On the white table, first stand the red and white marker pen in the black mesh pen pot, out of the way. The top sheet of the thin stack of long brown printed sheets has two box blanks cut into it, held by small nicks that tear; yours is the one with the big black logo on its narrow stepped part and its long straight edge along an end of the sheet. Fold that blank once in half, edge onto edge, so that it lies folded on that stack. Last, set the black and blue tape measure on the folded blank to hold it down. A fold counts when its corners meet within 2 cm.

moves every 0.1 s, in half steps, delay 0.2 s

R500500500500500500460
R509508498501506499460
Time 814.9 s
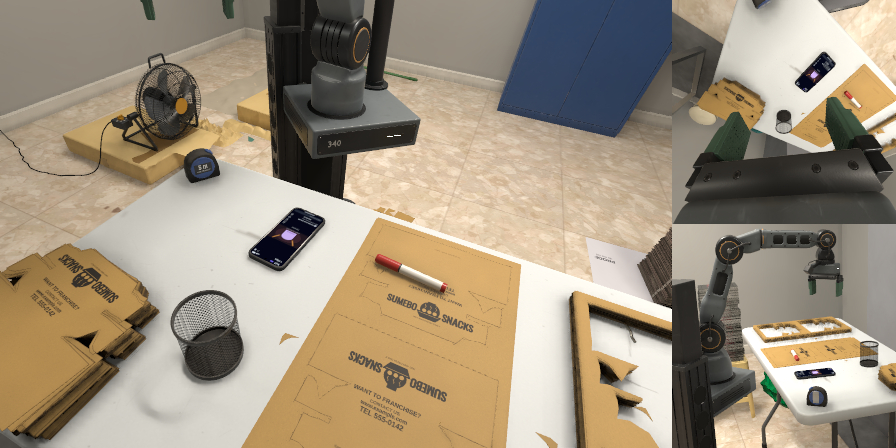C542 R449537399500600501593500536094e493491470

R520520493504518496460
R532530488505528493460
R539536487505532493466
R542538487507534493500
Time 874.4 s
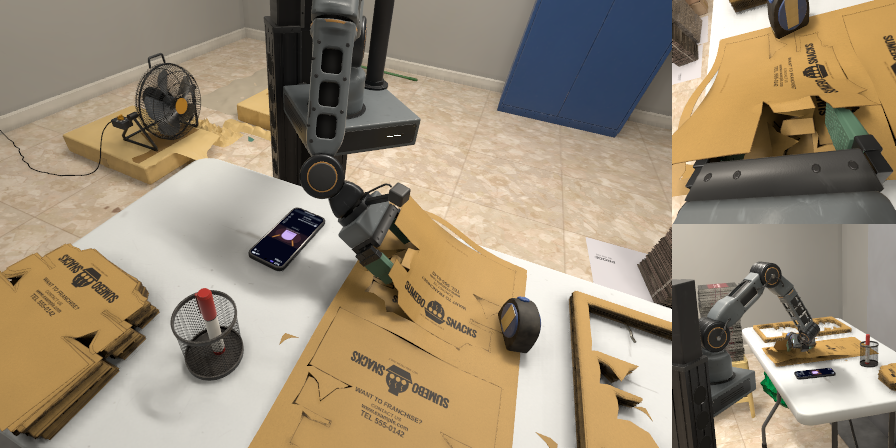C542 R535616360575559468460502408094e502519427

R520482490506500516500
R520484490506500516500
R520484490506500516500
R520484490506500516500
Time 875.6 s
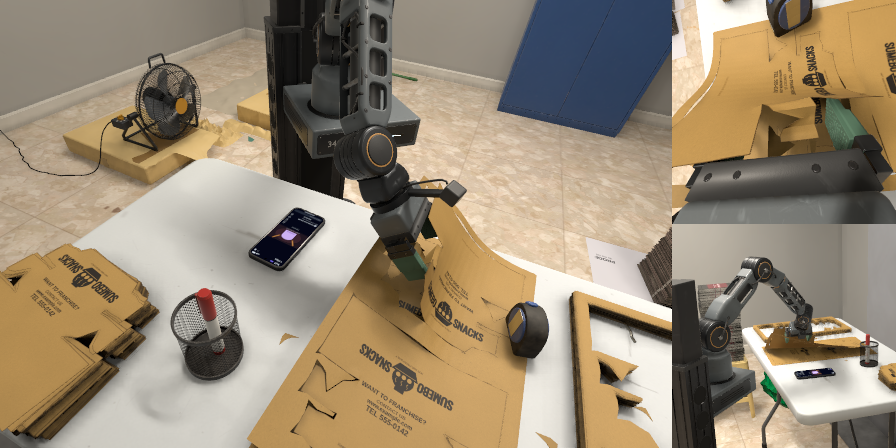C542 R543609356560576475460502409094e510514431

hold
hold
hold
hold
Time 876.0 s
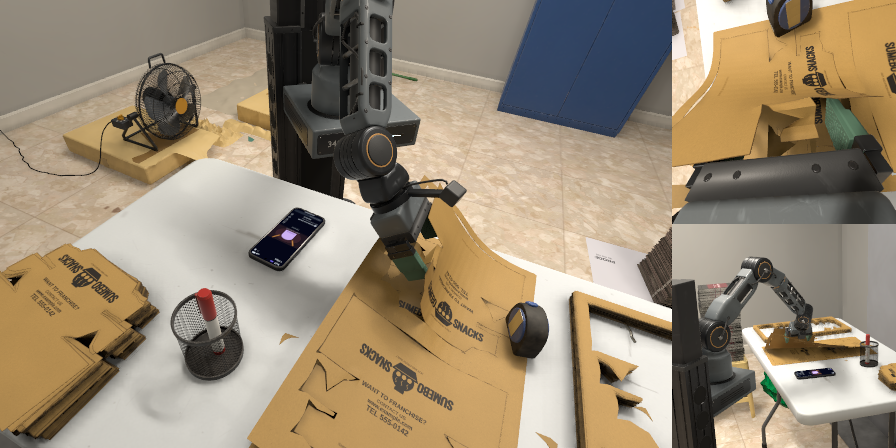C542 R543609356560576475460502409094e510514431

hold
R491510505496500493500
R478518512494500484500
R470524514491500478500
R470526514490500477500
R464534516490500480500
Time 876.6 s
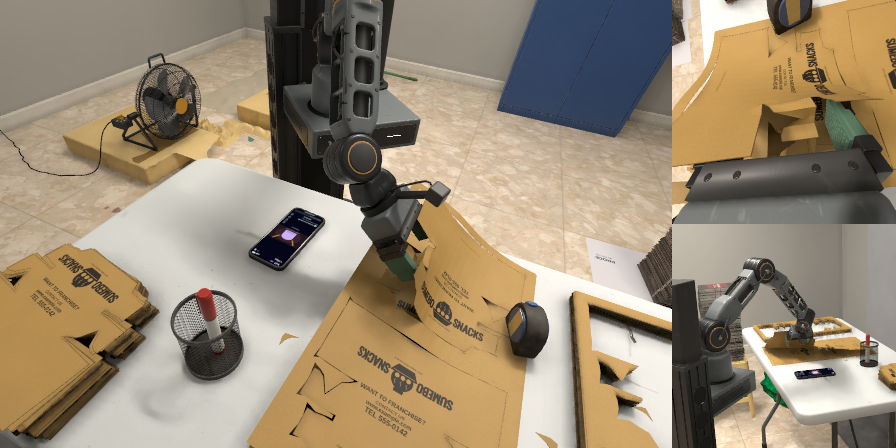C542 R539612358567569472460502408094e506516429

R457538518492500485500
R455540519496500493500
R452538519
R446528521
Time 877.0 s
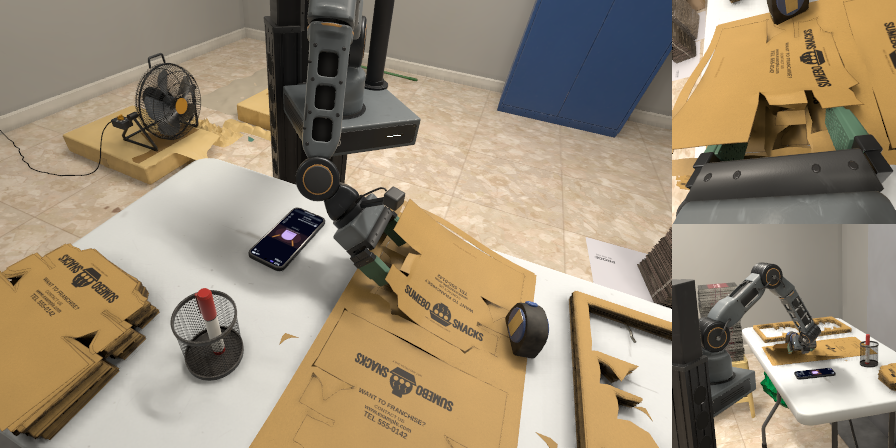C542 R531620362574559469460501408094e499521425

R443516524501500501500
R445506525503500503500
R451502523503500506500
R468500512
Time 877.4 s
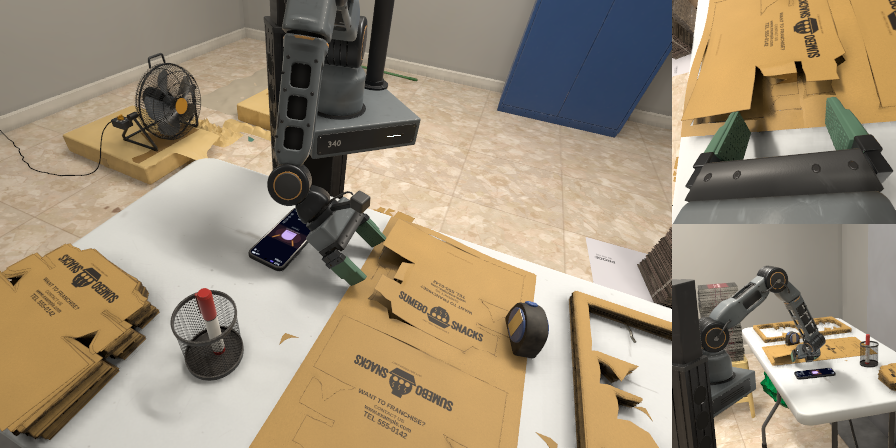C542 R519624367574560469460502408094e492523426

hold
hold
hold
R504484507504500510460
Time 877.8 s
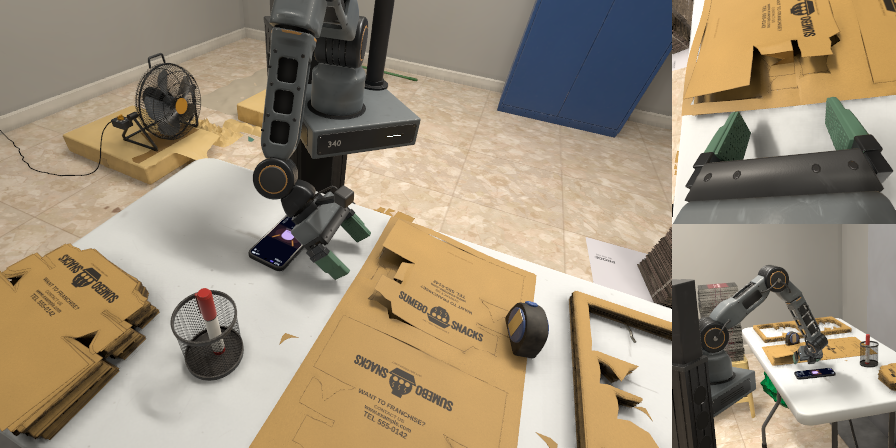C542 R515624368572562469460501408094e490522427

R508466515510500520460
R515456519514502530460
R520460522517502533500
R533468524518502535460
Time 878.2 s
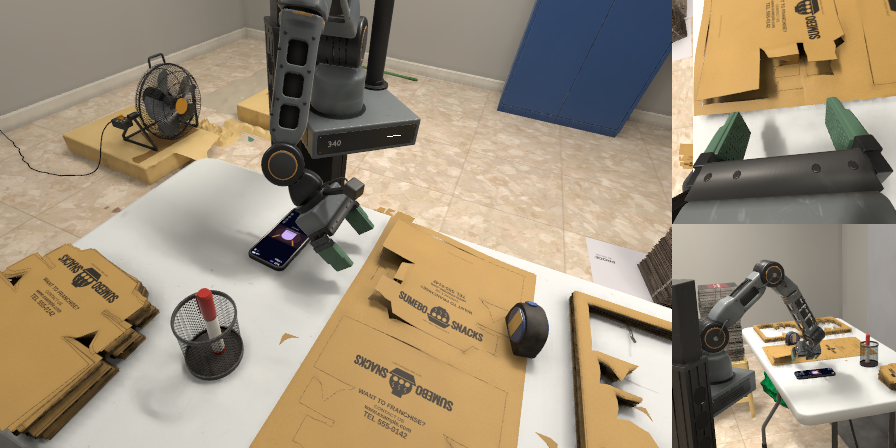C542 R517618371563573473459502409086e495513432

R544478525518502535460
R555490526516502536460
R562498527516502536461
R568504528518502535500
